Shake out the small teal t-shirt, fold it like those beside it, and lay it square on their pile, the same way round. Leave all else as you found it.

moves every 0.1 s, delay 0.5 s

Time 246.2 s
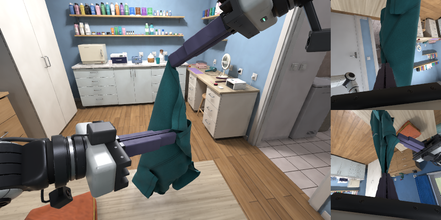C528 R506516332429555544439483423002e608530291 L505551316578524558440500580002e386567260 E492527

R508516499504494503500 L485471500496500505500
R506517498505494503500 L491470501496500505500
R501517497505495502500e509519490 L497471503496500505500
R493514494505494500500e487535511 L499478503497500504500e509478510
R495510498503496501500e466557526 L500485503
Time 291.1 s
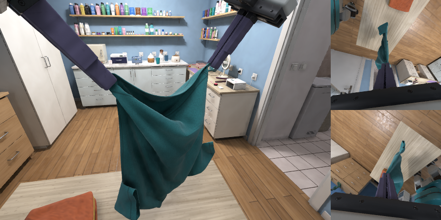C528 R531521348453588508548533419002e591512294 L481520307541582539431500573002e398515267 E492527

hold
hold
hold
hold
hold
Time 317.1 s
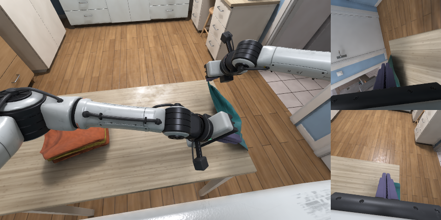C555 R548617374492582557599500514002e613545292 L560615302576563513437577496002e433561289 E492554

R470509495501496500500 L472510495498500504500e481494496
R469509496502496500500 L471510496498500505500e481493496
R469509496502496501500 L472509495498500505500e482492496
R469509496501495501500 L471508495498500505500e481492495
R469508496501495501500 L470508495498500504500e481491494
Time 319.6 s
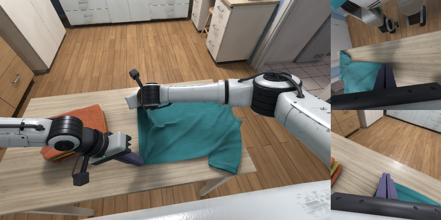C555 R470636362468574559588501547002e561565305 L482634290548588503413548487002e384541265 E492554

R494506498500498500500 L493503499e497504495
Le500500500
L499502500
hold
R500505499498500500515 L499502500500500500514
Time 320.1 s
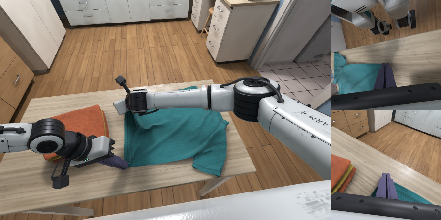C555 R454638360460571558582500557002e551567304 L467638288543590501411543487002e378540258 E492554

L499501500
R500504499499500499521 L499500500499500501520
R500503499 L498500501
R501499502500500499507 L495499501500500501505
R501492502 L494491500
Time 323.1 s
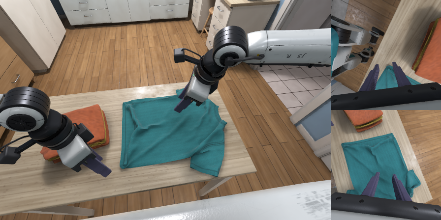C555 R517607331472594520532489594044e608533297 L456619280517598492432518571046e378527258 E492554

R542507471496489491500 L501498499504517504500
R541508470496489491497 L500498500503516504500e509492510
R538508472496490492500 L501499501503515504500
R534506476496492492500 L501499500503513503500
R526505481497494494500 L501500500502510502500
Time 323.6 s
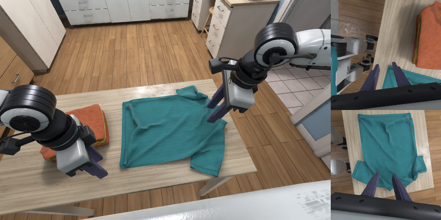C555 R542607319483598510512492599044e622531283 L456618279509599493452510587044e382524262 E492554

R518504486498495496500 L500500501502507502500
R510502492 L500500500501504501500
R503501498499499499500
L500500500
hold
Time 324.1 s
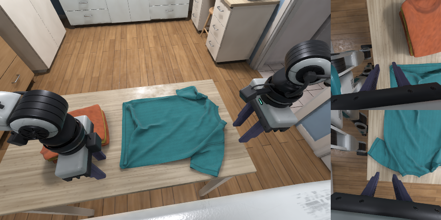C555 R563611304497600501492498600045e631533270 L456618279501600499479501598044e386522267 E492554

R499500499500501500503
R490503495500504500500 L503501502
R480506490501508500497 L506503504500500500497
R473510487501511499500 L510505505500500500507
R470512485500514500492 L512508506500500499505
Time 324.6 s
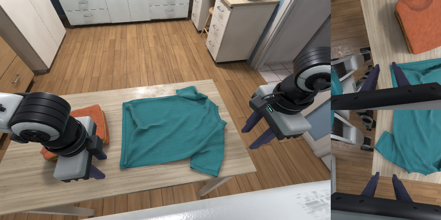C555 R568612300500600499487501599045e633534266 L456618279499600500486500599044e387522268 E492554

R471516484500515500500e481502529 L511511507
R473519485501515500497 L510513506501500500505
R476520487501515501500 L510514506501500500500
R479521487500515501500 L510516506
R483523489500513500500 L509518505
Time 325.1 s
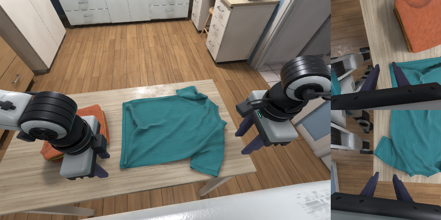C555 R561615297501600500498500600048e630534273 L458619280499600500486500599041e389522271 E492554

R486524492501510500500 L508519505e512509510
R488523493501506501500 L508520505
R489522493500502501503 L508521504
R492519494 L506519503
R496515496 L504514503
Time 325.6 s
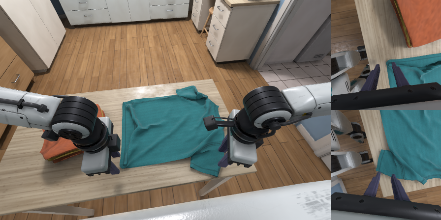C555 R547625288501600500527499596037e619538287 L464626284499600500486500599041e396527277 E492554

R499509498500500500495 L502507502
L500502500500500500503
L499500500500500500503
R500499499500500501505 L500500500500500500503
L500500500500500500495
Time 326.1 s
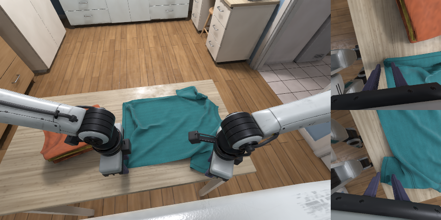C555 R540638284502600501536499593040e611547293 L468638286499600500486500599036e402534282 E492554

R500500500
hold
L500500500500500500505
hold
hold
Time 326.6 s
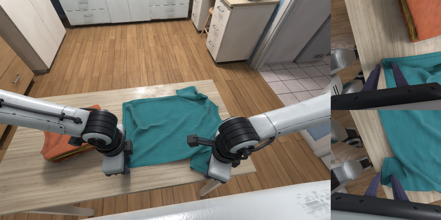C555 R540640284501600501536499593035e610548293 L469639287500600500486499599039e402536282 E492554

hold
R500501500 L500501500
R500502500 L500502500
R500503500 L500503500
R500502500500500500494 L500503500500500500494
R500501500 L500502501
R500501500500500500488 L500501502500500500488
L500501503
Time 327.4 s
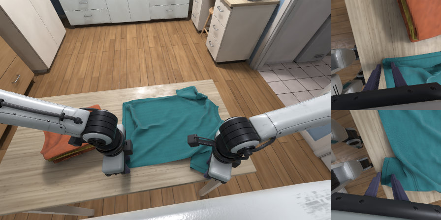C555 R540640284501600501536499593035e610549293 L469640287500600500486499599034e402536282 E492554

R500501500500500500493 L499501502500500500487
R500502500 L499501502
R500502500500500500494 L499502502500500500493
L500502502
R500502499500500500497 L500502501500500500497
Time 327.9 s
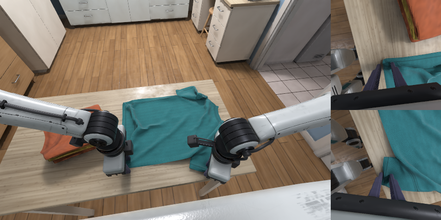C555 R540641284501600501536499593023e610549293 L469641287500600500486500599034e403537282 E492554

L500502502
L499502502500500500495
L499502503
hold
hold
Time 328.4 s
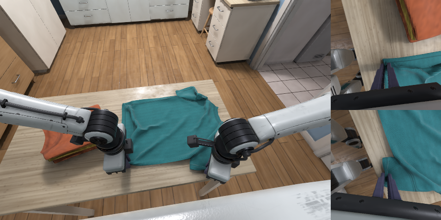C555 R540641284501600501536499593011e610549293 L469641288500600501486499599010e403537282 E492554

hold
hold
hold
hold
hold
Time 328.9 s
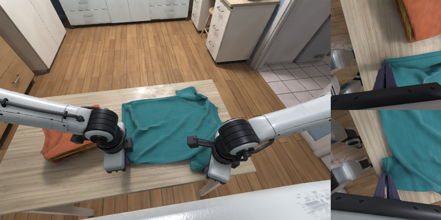C555 R540641284501600502536498593007e610549293 L468641289500600501486499599003e403537282 E492554

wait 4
R501500499 L500500501
R502497498 L499499500
R505496497500500500495 L499498500
R506497496 L499498500
R507499495
R506499496 L500499500
R504492499499499500500 L500496501
R501484502 L499493502499500500500
R499480506499498500500 L499492503498500499500
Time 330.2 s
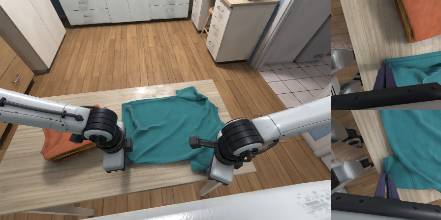C555 R541640283501600501536498593006e611549292 L468640289500600501486499599003e402536282 E492554

R498479509498496500500 L499493504
R497479513498495500500 L499493505498500500500
R498480516498494500500 L499493505497500500500
R498481518497493501500 L499494506496500500500
R497483519497492501500 L499494507496499500500
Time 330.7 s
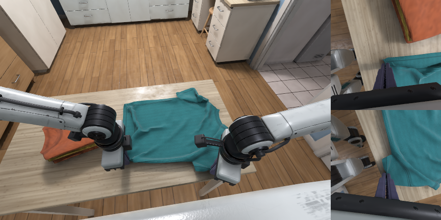C555 R543635282500600501535499594003e615546290 L468638290500600500486500599003e402535282 E492554

R496485521496491501500 L499493508496499499500
R496487524496490501500 L499494509495500499500
R495489526496490501500 L499496509495500499500
R496491528496489502500 L499497509495500499500
R497493529496488502500e490495509 L498498510495500500500
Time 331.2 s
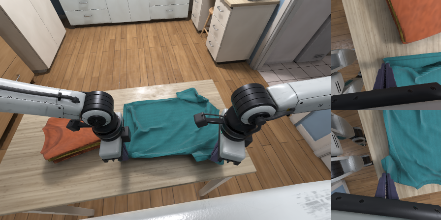C555 R542624291500600496524504597003e615539290 L467634293500600495486505599003e401533281 E492554

R497495529496488501500e487496511 L499498511494500499500
R496498530496488501500e485499512 L499499511494500499500
R496500531496487502500e482502513 L499500511494500499500
R495501530496487502500e480502513 L499500511494500500500
R495502529496488502500 L499500511495500499500
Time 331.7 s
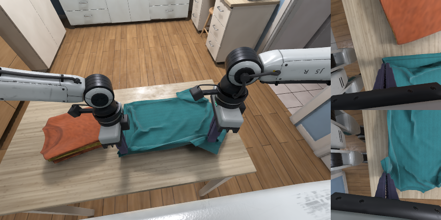C555 R540617304499599488505512599003e612536293 L467631298502599486485515598003e401533281 E492554

R495505529496488501500 L499502511495500499500
R496509528496489501500 L498503510495500499500
R496512526497489501500 L499503509495500500500
R496513523497490502500 L499504508495500500500
R496514522497491501500 L499505507495500499500
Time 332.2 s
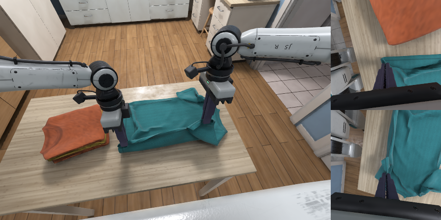C555 R538616319500598479483520597003e603535300 L466630303503597475486525596003e405536284 E492554

R496516522498491501500 L498506508496500499500
R497518519498492501500 L499506507497500500500
R498518516498493500500 L499506505497500500500
R498519514499495500500 L500507504
R499520511500496500500 L500508503498500500500e508504502
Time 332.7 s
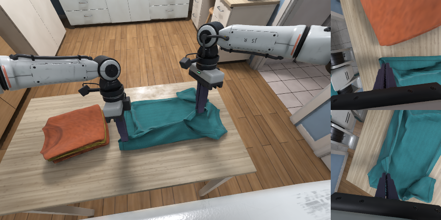C555 R535622335502596471462528588003e589540306 L465632309505593465486535592003e410540286 E492554

R500521507500497501500 L499508502e505503501
R499520504500498501500 L499507501e505504502
R499512502 L500504500
hold
hold
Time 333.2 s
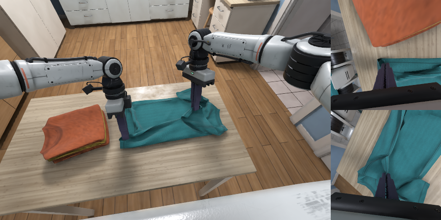C555 R533632344505594467451531581003e574547309 L465636312506591460487541590003e415545288 E492554

hold
hold
hold
R500496499
R500493498
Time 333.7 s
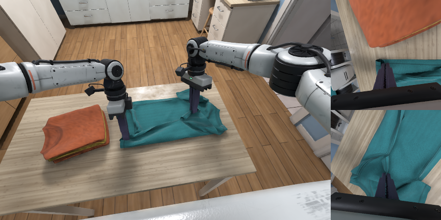C555 R533639346505594467449531580003e568552309 L465638312506591459487541590003e417546288 E492554

R501492495 L500499500
R502492493
R502494492 L501499499
R502496490
R501498489
R502500489 L500500499499500499500
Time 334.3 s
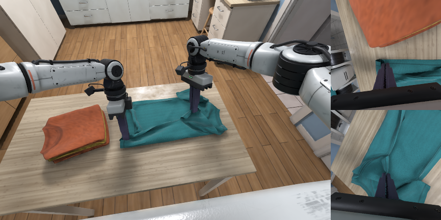C555 R533637345505594467449531580003e570550309 L465638312506591459486541590003e417546288 E492554

R502503490499500500500 L499500499
R502505493
R501507495 L500501499
R502508497
R501506498 L500501500
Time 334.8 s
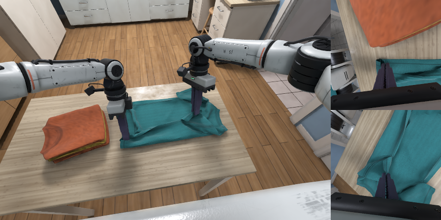C555 R534634340505594467449531580003e577548309 L465638312506591459487541590003e416546288 E492554

L500501500
hold
hold
R500494498501501500500 L500498499502500501500
R500487497503503500500 L501495498504500501500
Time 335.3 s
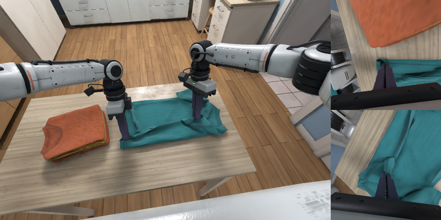C555 R535637337505594466449531580003e579549308 L465638312506591458487542590003e416546288 E492554

R501482495504505500500 L501493497505500501500
R500480492505506500500 L501492495505500501500
R501480489505507500500 L500493495506500501500
R502480488505507499500 L500494494506500501500
R502482487504507499500 L500495493506500501500
R503484486504507500500 L500495494507500501500
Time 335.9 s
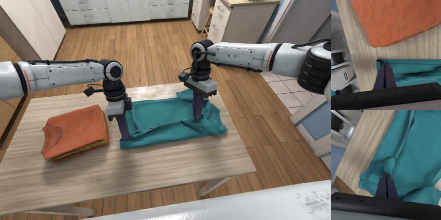C555 R535635336504595468451530582003e582548307 L465637311505592461487539591003e415544288 E492554

R504485486505507500500e520486491 L501495493507500501500
R504485484506507499500e511490495 L501495492507500501500e492486496
R503486482506508499500e519490490 L501496491507500501500
R504487481506508500500e518491489 L501497491507500501500
R503491480505508500500e515492490 L502498491507500501500
